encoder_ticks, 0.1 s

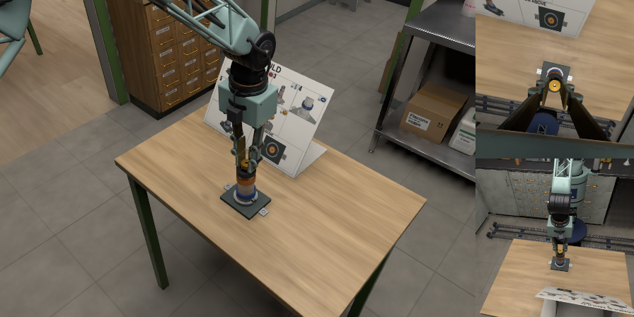R joints -1 48 85 0 47 -3, 920 20 167, 1 0 -100, 8 -100 0, 29. Torso joints 221. Camera 354 -473 897, 53 49 -69, 68 -73 0
2034,2592,3014,2048,2580,2009,29,221

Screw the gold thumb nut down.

2035,2594,3011,2052,2585,2209,0,221
